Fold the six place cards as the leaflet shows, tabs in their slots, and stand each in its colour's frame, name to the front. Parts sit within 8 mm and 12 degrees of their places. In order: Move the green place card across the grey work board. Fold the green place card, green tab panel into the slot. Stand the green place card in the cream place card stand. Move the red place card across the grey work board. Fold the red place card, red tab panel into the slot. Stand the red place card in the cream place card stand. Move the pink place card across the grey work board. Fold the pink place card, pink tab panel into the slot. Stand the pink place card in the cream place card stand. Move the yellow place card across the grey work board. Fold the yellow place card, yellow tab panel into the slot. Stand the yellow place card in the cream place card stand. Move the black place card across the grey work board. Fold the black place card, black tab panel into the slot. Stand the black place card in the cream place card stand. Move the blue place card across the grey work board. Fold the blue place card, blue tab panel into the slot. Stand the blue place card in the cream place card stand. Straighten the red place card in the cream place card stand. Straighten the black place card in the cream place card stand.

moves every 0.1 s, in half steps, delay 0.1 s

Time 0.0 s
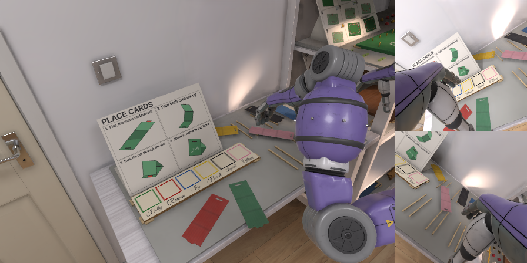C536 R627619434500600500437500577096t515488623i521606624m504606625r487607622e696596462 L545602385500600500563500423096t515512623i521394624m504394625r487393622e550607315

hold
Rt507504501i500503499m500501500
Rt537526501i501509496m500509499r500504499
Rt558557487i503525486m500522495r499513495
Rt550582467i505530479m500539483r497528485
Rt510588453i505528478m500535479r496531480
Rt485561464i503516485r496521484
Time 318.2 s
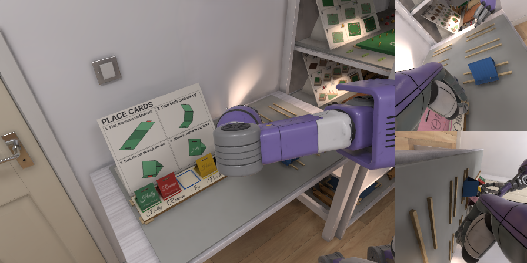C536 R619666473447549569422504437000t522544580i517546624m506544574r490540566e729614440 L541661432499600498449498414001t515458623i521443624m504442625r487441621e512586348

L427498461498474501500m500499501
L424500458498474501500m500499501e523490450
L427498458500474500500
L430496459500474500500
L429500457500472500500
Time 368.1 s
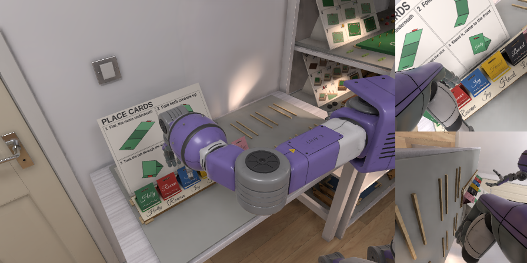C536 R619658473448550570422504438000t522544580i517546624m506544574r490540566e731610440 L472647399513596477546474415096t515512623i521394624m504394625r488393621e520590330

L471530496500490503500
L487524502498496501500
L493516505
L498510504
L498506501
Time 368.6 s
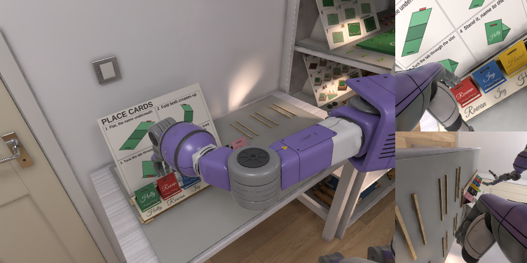C536 R619658473448550570422504438000t522544580i517546624m506544574r490540566e731610440 L465654398515596478553474419096t515512623i521394624m504394625r488393621e517591333

hold
hold
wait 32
L503502500
hold
L503502500
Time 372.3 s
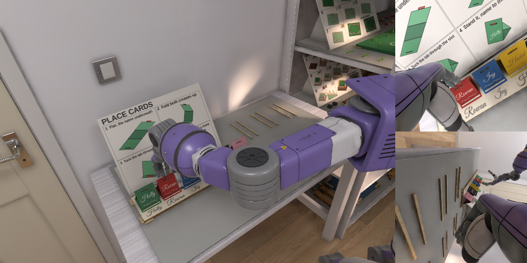C536 R619658473448550570422504438000t522544580i517546624m506544574r490540566e731610440 L465655398514597478553474419096t515512623i521394624m504394625r488393621e517591334

L501502502
L498502501
L498502501
L498504501
L497504502
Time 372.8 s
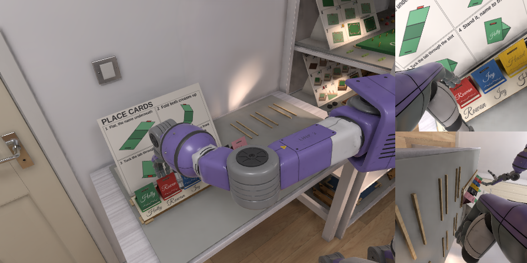C536 R619658473448550570422504438000t522544580i517546624m506544574r490540566e731610440 L465655399514596478553474419096t515512623i521394624m504394625r488393621e517591334

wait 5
Lm501499501
Lm501498501
hold
hold
hold
hold
Lm500498499
hold
hold
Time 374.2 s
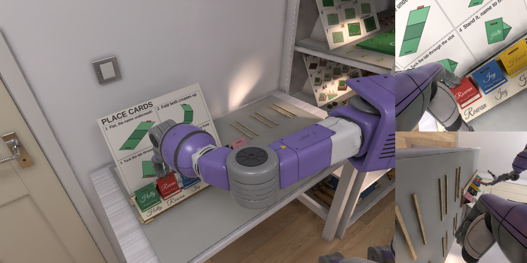C536 R619658473448550570422504438000t522544580i517546624m506544574r490540566e731610440 L464655399514597478553474419096t515512623i521394624m504394625r488393621e517591334

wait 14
Lm499499500
hold
hold
hold
Lm500500501
hold
hold
Lm500500499
hold
hold
hold
hold
hold
hold
hold
hold
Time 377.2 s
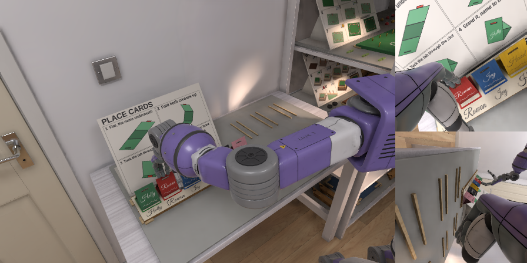C536 R619658473448550570422504438000t522544580i517546624m506544574r490540566e731610440 L464656399514597478553474419096t515512623i521394624m504394625r488393621e517591334

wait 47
L502498499
L502496499i500501500m500501500
L500490500
L500488503t500495502i500502501m500504501r500504500
L494490509498500497500i500503501m500504500r500505500
L487494516495500496500t500492501i500506501m500503500r500503500
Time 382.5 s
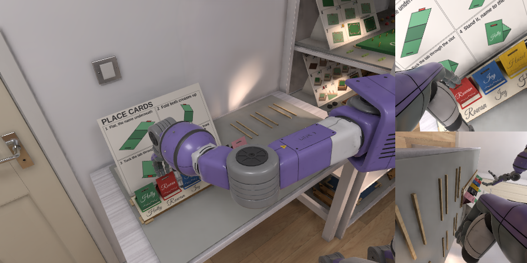C536 R619658473448550570422504438000t522544580i517546624m506544574r490540566e731610440 L464654399515596478553473419096t515510624i521396625m504396625r488396621e517591334

L483500524492500496500i500507501m500505500r500506500
L479504526491498494500t500493500i500507500m500508500r500509500
L479504526491498494500i500510500m500512500r500512500
L482504527492500496500t500493500i500510500m500512500r500507500
L479504526492500496500t500489500i500511500m500511500r500506500
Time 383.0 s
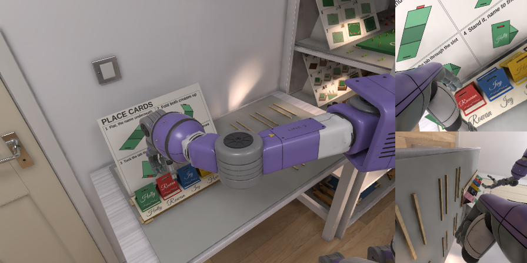C536 R619658473448550570422505438000t522544580i517546624m506544574r490540566e731610440 L460654405520594472552466422080t515501624i521407626m504406625r488407621e512591345

L478504525491498494500t500496500i500499500m500501500r500505500
L480504524489500495500t500492500i500502500m500501500r500508500
L480502524489500495500t500497500i500503500m500504500r500504500
L482504523492500496500t500492500i500510500m500512500r500507500
L485508517493500497500t500489500i500511500m500512500r500511500
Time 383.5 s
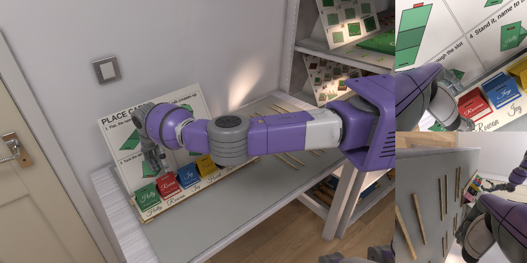C536 R619658473448550570422505438000t522544580i517546624m506544574r490540566e731610439 L454654412525590463550455426059t515490624i521417626m504416625r488417621e509591362

L493514507494500499500t500489500i500511500m500512500r500512500
L499518498t500490500i500508500m500505500r500511500
L503522493t500492500i500507500m500505500r500504500
L504522492500500500500t500497500i500506500m500505500r500504500
L504520492t500496500m500505500r500503500
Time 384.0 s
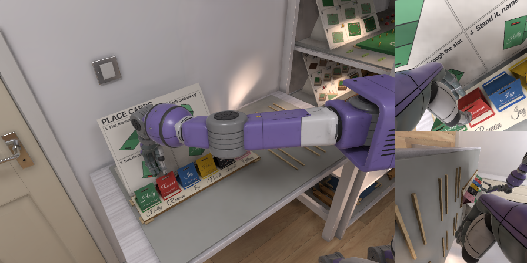C536 R619658473448550570422504438000t522544580i517546624m506544574r490540566e731610440 L453659413526588461549453427030t515476625i521431626m504430625r488431621e508592369

L503518491t500497499i500504499m500501500
L505512494t500492498i500505498m500501499
L503508498t500499500i500501500m500501500
Lt500497500i500502500m500502500
Lt500494499i500503500m500503500
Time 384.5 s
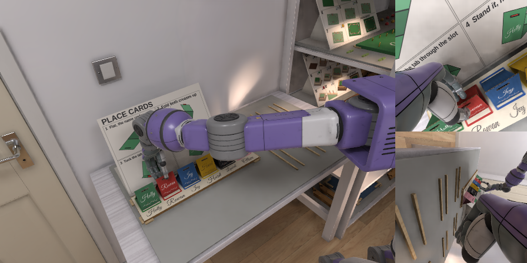C536 R619658473448550570422504438000t522544580i517546624m506544574r490540566e731610440 L454663411526588461549453427020t515471624i521436625m504434625r488434621e508592367

Lt500501500i500498500m500501500
Lm500499500
L502500499t500504501i500499500m500499500r500502500
L503498498t500497500i500503500m500501500
L504498495t500499500i500501500
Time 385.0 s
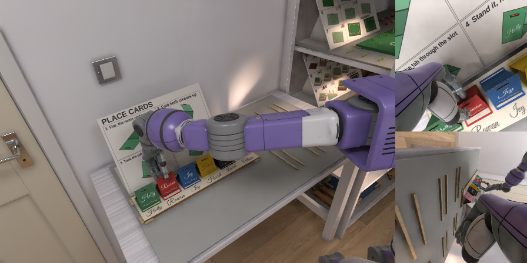C536 R619658473448550570422504438000t522544580i517546624m506544574r490540566e731610440 L454663411526588461549453427021t515471624i521435625m504435625r488434621e508592367

L502498496t500496500i500504500m500504500r500504500
L500498497m500505500
Li500502500m500500499r500504500
Lt500500501i500501500m500501500r500501500
Lt500499500r500504500
Lt500495498i500503499m500503500
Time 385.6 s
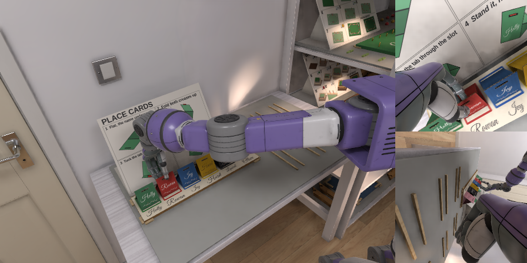C536 R619658473448550570422504438000t522544580i517546624m506544574r490540566e731610440 L455662410526588461549453427012t515467624i521440625m504439624r488440621e508592366

Lt500495500i500504500m500503500
Lt499500500i500499500m500499500
Lt500497500i500501500m501500500
Lt500501500i500500501m500501500
Lt500497499i500502500
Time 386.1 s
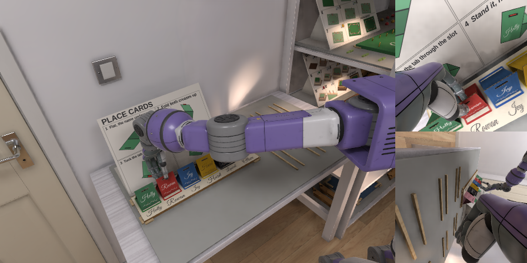C536 R619658473448550570422504438000t522544580i517546624m506544574r490540566e731610440 L455662410526588461549453427007t515463624i521442625m504440625r488443621e508592366

Lt500500501i500501500
Lt500499500i500502499m500499500
Lt500496499i500503499m500501500
Lt500497500i500503500m500504500r500503500
Lt500497501i500503501r500504500
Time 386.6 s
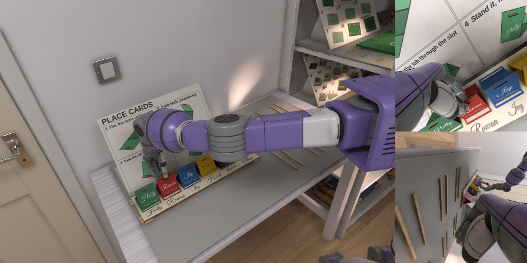C536 R619658473448550570422504438000t522544580i517546624m506544574r490540566e731610440 L455662410526588461549453427002t515460623i521445625m504442625r488443621e508592366

Lt500503501i500498501m500504501r500504500
Lm500505500r499500500
L500500500t500495499i500503499m500500499r500501500
Lt501490497i500507498m500500498
Lt501486496i500509498m500500499
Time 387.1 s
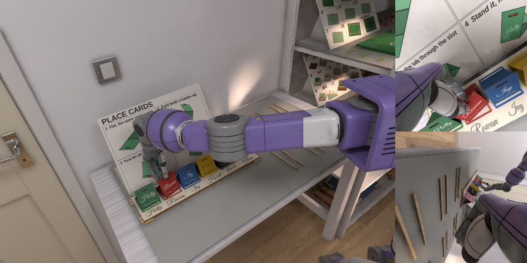C536 R619658473448550570422504438000t522544580i517546624m506544574r490540566e731610440 L455662410526588461549453427000t515460625i521446626m504447625r487446622e508592366

Lm500503499r500502499
Li499507497
L502500499500502500500
L502500499500506500500i499507497
L502498499500510500500
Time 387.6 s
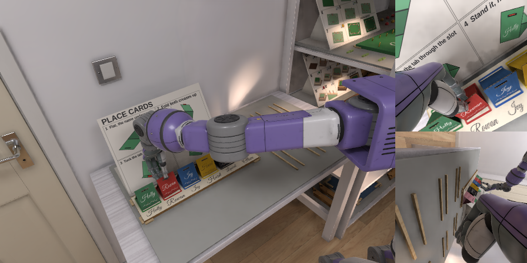C536 R619658473448550570422504438000t522544580i517546624m506544574r490540566e731610440 L455662410526588460548453426000t515459624i521446626m504447625r487447621e508592365

L503498500500512500500
L502500499500512500500
L503500498500512500500
L503500498500512500500
L503500498500512500500
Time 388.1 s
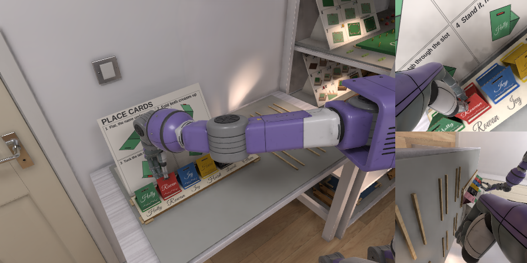C536 R619658473448550570422504438000t522544580i517546624m506544574r490540566e731610440 L456662410521588458540453421000t515459624i521446626m504447625r487447621e508592365

L503502498500512500500
L502502499500510500500
L500502497500506500500
hold
hold
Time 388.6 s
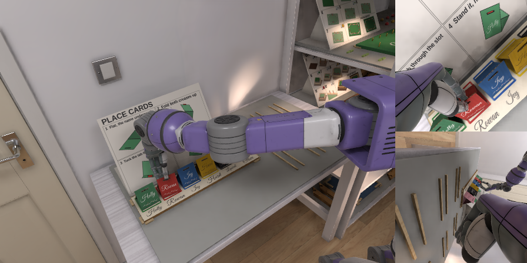C536 R619658473448550570422504438000t522544580i517546624m506544574r490540566e731610440 L456662409517588456533453418000t515459624i521446626m504447625r487447621e509591364

hold
L499500498499494498500
L497500500500486500500
L497500500500484500500
L497500500500486500500
L498502501499492498500
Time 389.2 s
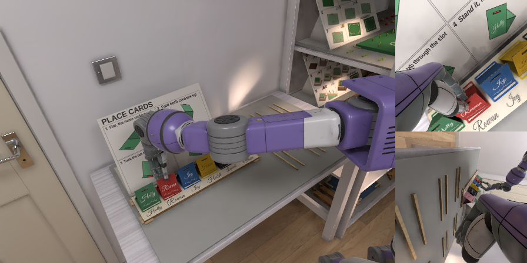C536 R619658473448550570422504438000t522544580i517546624m506544574r490540566e731610440 L456662409521588458540453421000t515459624i521446626m504447625r487447621e509591364

L498504501
L498506501497500500500
L498508504496500498500
L498508504496500498500r500500501
L498508504496500498500
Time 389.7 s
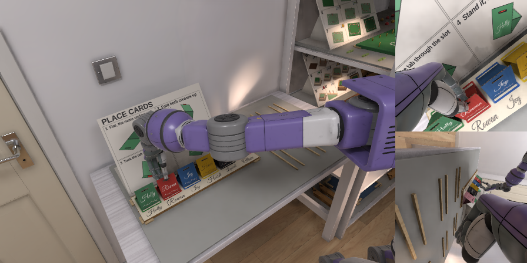C536 R619658472448550570422504438000t522544580i517546624m506544574r490540566e731610440 L455663409524587457542451424000t515459625i521447625m504447624r487448621e508592367

Lr500501500
hold
L500504500
L500500500
hold
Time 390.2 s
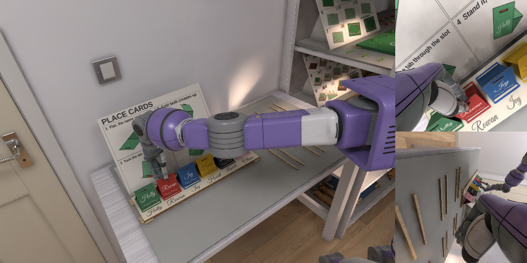C536 R619658472448550570422504438000t522544580i517546624m506544574r490540566e731610439 L455663410525586456542449425000t515460625i521448625m504448624r487448621e508592369

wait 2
Lt501493498i500503499m500501500
Lt500501500i500501500m500501500
Li500499500m500499500r500499500
Lt500502500i500498500m500498500r500498500
Lt500502500i500497500m500497500r500497500
Lt500502500i500497500m500496500r500496500
Lt500508499i500492500m500491500r500490500
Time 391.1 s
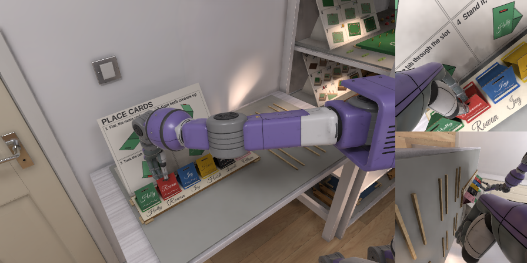C536 R619658473448550570422504438000t522544580i517546624m506544574r490540566e731610440 L455663410525586455541449425001t515462625i521446625m504446625r487447621e508592369

Lt500512500i500487500m500486501
Lt500511500i500488500r500490500
Lt500507500r500492500
hold
hold
